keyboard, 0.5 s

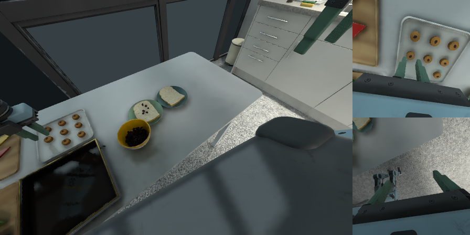R 317 113 288, 0 100 0, 89 0 45, 110. L -507 392 201, 1 100 0, 80 -1 60, 24. Base. Camera 445, 0 81 58, 100 0 0

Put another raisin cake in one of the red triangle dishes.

L> a3 f25 w1 z16
